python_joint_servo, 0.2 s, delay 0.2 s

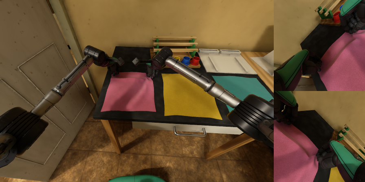R joints 61 26 -58 79 31 -66 42, 640 -103 814, 0 0 -100, 100 8 0, 0, tips 17 50 119, 21 58 124, 5 45 123, -12 51 122, -28 53 109. L joints 56 17 -43 69 34 -62 11, 663 88 815, 1 0 -100, -94 35 -1, 0, tips 18 -59 118, 21 -67 124, 5 -42 123, -13 -54 122, -28 -55 109. Torso joints 233. Base. Head -3 42. Camera 142 -4 1280, 64 -4 -76, -5 -100 1
right.servo_j([1.058, 0.459, -1.015, 1.385, 0.547, -1.151, 0.729])
right.gripper.move(0.000)
right.move_thumb(0.017, 0.050, 0.119)
right.move_index(0.021, 0.058, 0.124)
right.move_middle(0.005, 0.045, 0.123)
right.move_ring(-0.012, 0.051, 0.122)
right.move_little(-0.028, 0.053, 0.109)
left.servo_j([0.984, 0.300, -0.748, 1.206, 0.601, -1.089, 0.197])
left.gripper.move(0.000)
left.move_thumb(0.018, -0.059, 0.118)
left.move_index(0.021, -0.067, 0.124)
left.move_middle(0.005, -0.042, 0.123)
left.move_ring(-0.013, -0.054, 0.122)
left.move_little(-0.028, -0.055, 0.109)
torso.move(0.233)
base.move(0.000, 0.000, 0.000)
head.move(-0.052, 0.733)

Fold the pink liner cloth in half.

right.servo_j([1.059, 0.459, -1.015, 1.385, 0.549, -1.153, 0.728])
right.gripper.move(0.001)
right.move_thumb(0.019, 0.066, 0.112)
right.move_index(0.020, 0.045, 0.120)
right.move_middle(0.005, 0.039, 0.120)
right.move_ring(-0.012, 0.048, 0.122)
right.move_little(-0.028, 0.050, 0.109)
left.servo_j([0.987, 0.301, -0.746, 1.209, 0.603, -1.095, 0.197])
left.move_thumb(0.018, -0.065, 0.114)
left.move_index(0.020, -0.059, 0.122)
left.move_middle(0.004, -0.042, 0.122)
left.move_ring(-0.013, -0.057, 0.122)
left.move_little(-0.028, -0.058, 0.110)
